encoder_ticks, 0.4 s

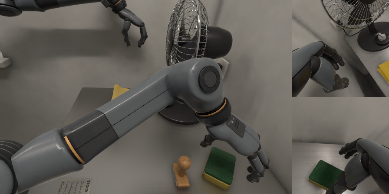R joints 12 43 17 84 9 -82 68, 527 -659 88, 21 4 -98, 18 -98 0, 92, tips 17 -8 123, 29 101 125, 6 101 125, -17 101 121. L joints 84 3 -47 43 59 -64 5, 711 -158 202, 1 0 -100, -70 71 -1, 30, tips 17 -24 123, 26 -70 125, 6 -70 124, -15 -70 121. Torso joints 727. Camera 192 -670 403, 65 53 -55, 66 -75 6
2181,2533,2237,3006,2146,1119,2822,92,17,-8,123,29,101,125,6,101,125,-17,101,121,3001,2077,1518,2539,2715,1323,2109,30,17,-24,123,26,-70,125,6,-70,124,-15,-70,121,727

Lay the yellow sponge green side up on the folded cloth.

2180,2499,2204,2946,2105,1194,2858,92,17,-7,123,29,101,125,6,101,125,-18,101,121,2998,2079,1518,2545,2714,1321,2112,30,17,-23,123,26,-71,125,6,-71,124,-15,-71,121,727
